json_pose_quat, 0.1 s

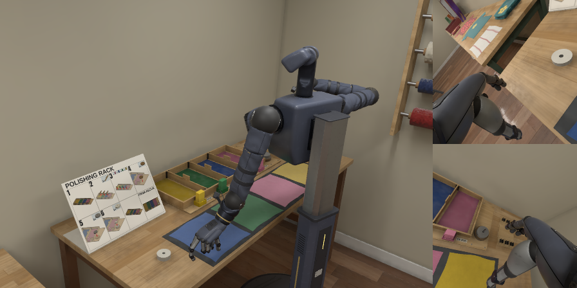R 420 -320 357, 0 0 -100, 100 0 0, 96, tips 15 -12 123, 21 106 124, 4 106 125, -13 107 122, -28 104 102. L -106 587 120, 0 0 -100, -10 -100 0, 90, tips 15 6 124, 24 -100 125, 6 -99 125, -10 -40 66, -22 -39 60. Base. Camera -1054 1230 1009, 76 -54 -38, -57 -82 4
{"right": {"position": [0.420, -0.320, 0.357], "rotation": [0.000, 0.707, 0.707, 0.000], "gripper": 0.096, "thumb": [0.015, -0.012, 0.123], "index": [0.021, 0.106, 0.124], "middle": [0.004, 0.106, 0.125], "ring": [-0.013, 0.107, 0.122], "little": [-0.028, 0.104, 0.102]}, "left": {"position": [-0.106, 0.587, 0.120], "rotation": [0.002, 0.999, -0.049, -0.002], "gripper": 0.090, "thumb": [0.015, 0.006, 0.124], "index": [0.024, -0.100, 0.125], "middle": [0.006, -0.099, 0.125], "ring": [-0.010, -0.040, 0.066], "little": [-0.022, -0.039, 0.060]}, "base": [0.000, 0.000, 0.000]}

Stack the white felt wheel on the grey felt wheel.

{"left": {"position": [-0.093, 0.592, 0.117], "gripper": 0.081, "thumb": [0.015, 0.001, 0.124], "index": [0.024, -0.095, 0.125], "middle": [0.006, -0.094, 0.125], "ring": [-0.010, -0.040, 0.065], "little": [-0.021, -0.039, 0.060]}, "base": [0.000, 0.000, -0.001]}
